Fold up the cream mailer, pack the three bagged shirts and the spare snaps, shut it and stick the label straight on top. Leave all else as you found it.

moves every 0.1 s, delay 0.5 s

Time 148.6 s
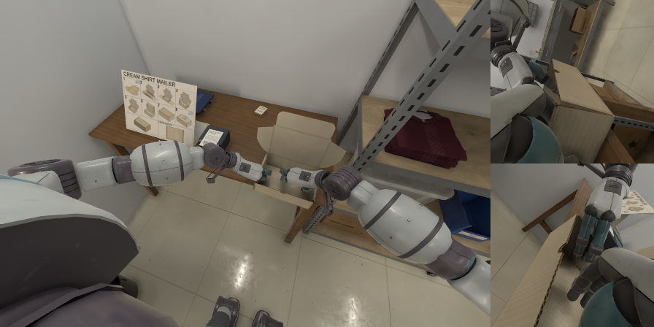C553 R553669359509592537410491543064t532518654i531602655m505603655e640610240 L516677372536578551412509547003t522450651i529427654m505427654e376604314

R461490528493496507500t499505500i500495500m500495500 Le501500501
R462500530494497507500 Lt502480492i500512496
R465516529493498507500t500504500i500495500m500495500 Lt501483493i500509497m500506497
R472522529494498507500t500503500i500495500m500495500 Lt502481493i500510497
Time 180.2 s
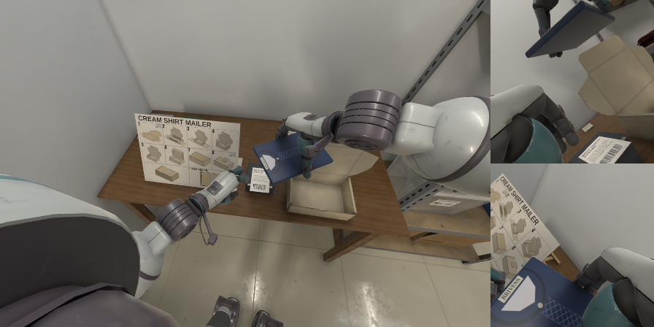C553 R535607344497600506461493592119t521478648i530629654m506628655e653553269 L495651339535582546450557435037t521471653i530413654m506413655e381633217

R536525499506518500500e507516473
R534526499506518500500e505517475
R534528499506517500500e503519476
R533529501509513499500e502519475
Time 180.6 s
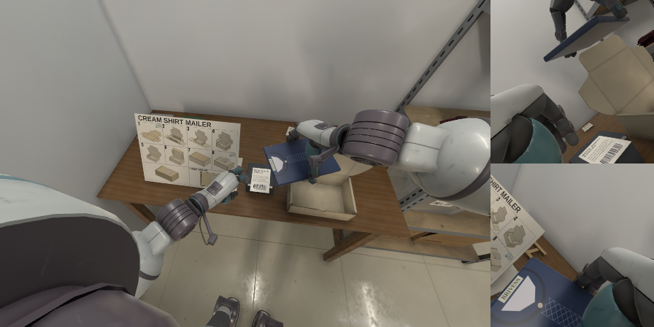C553 R546615344498599513479487597119t521478648i530629654m506628655e657561257 L494650339535582546450557435037t521471653i530413654m506413655e381633217

R530531503513509498500e501521473
R524534506516505498500e499524474
R519537509518502497500e496526477
R515542512518500497500e493529483
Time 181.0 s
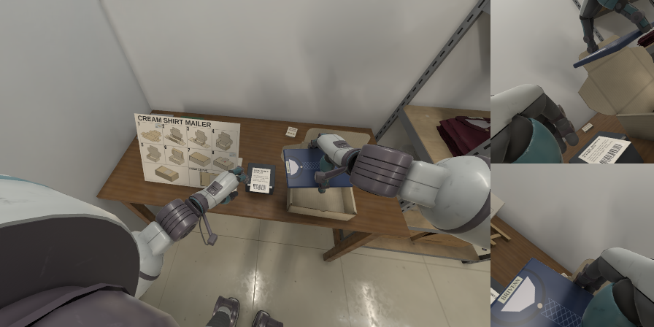C553 R561625343501598520505480598119t521478648i530629654m506627655e660568246 L494650339535582546450557435037t521471653i530413654m506413655e381633217

R512542513516499497500e491529489
R506539508510499498500e491525495
R502532504e492518499
R500528501e493514501
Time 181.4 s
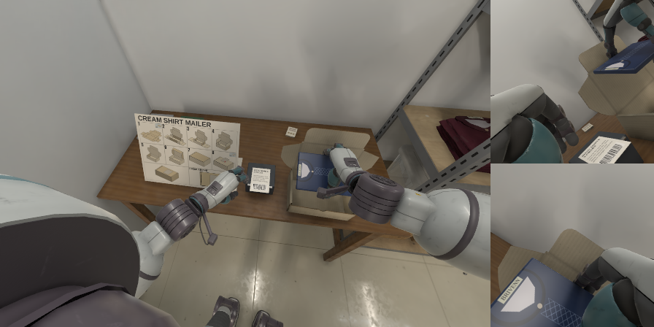C553 R574640347506591540515459590119t521478648i530628654m506627656e660577236 L494651339535582546450557435037t521471653i530413654m506413655e381633217

R500528500e493513502
R499524500e494511502
R499517501t498514503i499481504m500488501e495508502
R500510501t500505502i500494502m500496501
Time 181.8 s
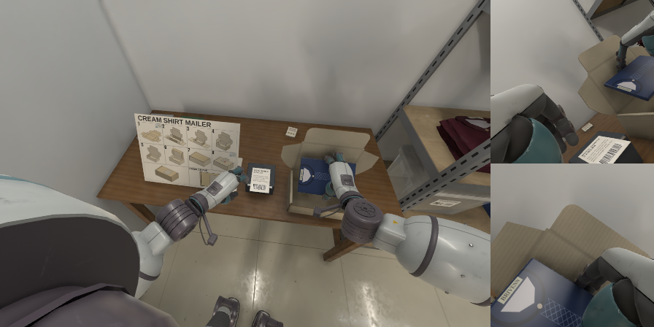C553 R577653351508584554513446583119t521478648i530628654m506627656e656587233 L494650339535582546450557435037t521471653i530413654m506413655e381633217

Rt500499500i500501500m500501500
hold
Rt500500499m500501499
Rt500500499i500501500m500501499
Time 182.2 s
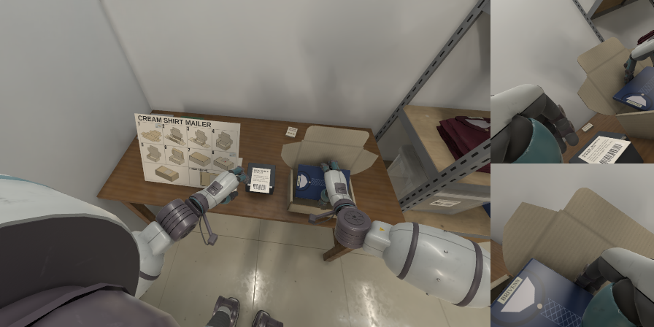C553 R577664351509584554513445583119t521478648i530628654m506627656e654591234 L495650339535582546450558435037t521471653i530413654m506413655e381634217

Rt500497497i500506497m500507496
Rt500499499i500510495m500507496
Rt500501500i500510495m500506497
Rt501503502i500507496
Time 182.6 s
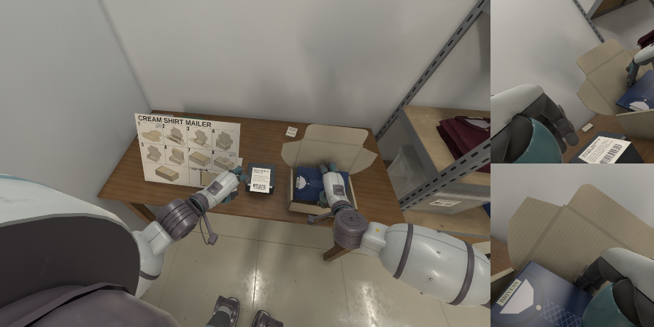C553 R577666352509584554513445583119t521476648i530629654m506628656e654592234 L495651339535582546450557435037t521471653i530413654m506413655e381634218

Rt500503502
Rt500502501i500497501
R500498500t499502501i500498501m500501500
R500491498
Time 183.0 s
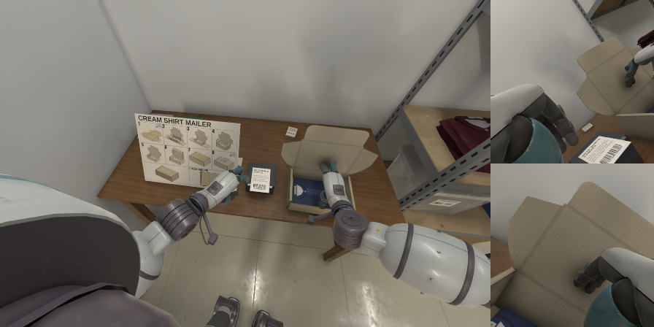C553 R577666351509584554513446583119t522475646i530637650m506635651e654592234 L495651339535582546450557435037t521471653i530413654m506413655e381634217

R499480496
R499467492t500501500e509485494
R499461489e511481493
R499472491e507486494
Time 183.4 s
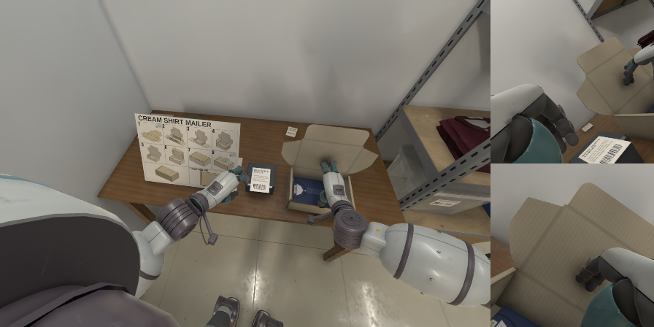C553 R577666351509584554513446583119t522478647i530637649m506637651e654592234 L495651339535582546450557435037t521471653i530413654m506413655e381634217

hold
hold
hold
hold
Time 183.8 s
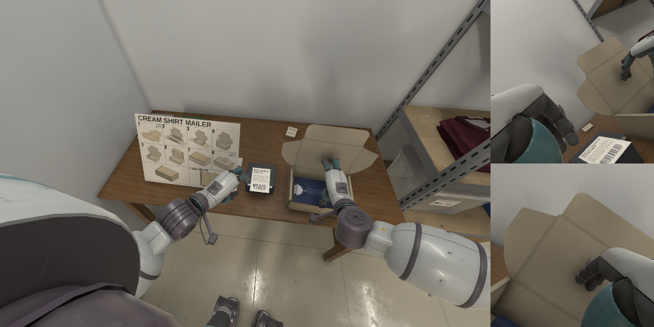C553 R577654348508584554513445583119t521479648i530637649m506637651e657586231 L494651339535582546450557435037t521471653i530413654m506413655e381633217

R500499500
hold
R500499499
hold
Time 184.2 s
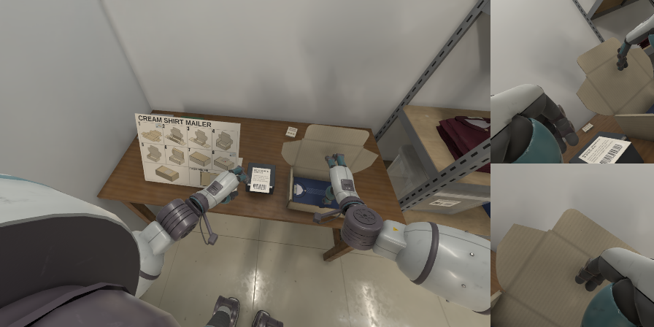C553 R577651347509584554513446583119t521479648i530637649m506637651e658585230 L495651339535582546450557435037t521471653i530413654m506413655e381633217

R500500500
hold
hold
R495484497493499501500t500496498i500504498m500504497
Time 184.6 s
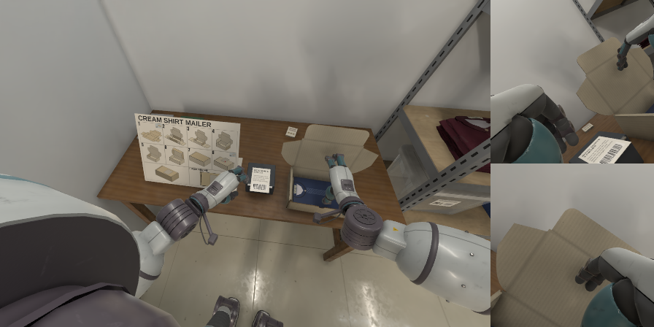C553 R577651347509584554513446583119t521479648i530637649m506637651e658585230 L495651339535582546450557435037t521471653i530413654m506413655e381634217

R489467493485499502500t500493496i500506496m500507495
R485456492481498503500e509466518
R482459492480497503500m500503498e507467524
R477462495481497503500e502471532
R472465497481497502500
R468467499485493501500
